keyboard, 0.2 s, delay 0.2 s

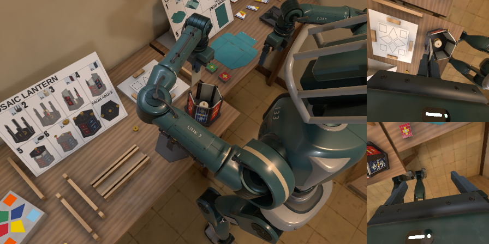R 400 807 804, 0 100 0, 74 0 67, 110. L 94 781 698, 6 99 8, 77 0 -64, 5. Base. Camera 1039, 5 86 51, 100 -6 0

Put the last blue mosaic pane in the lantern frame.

L> d1 f7 w1 x4
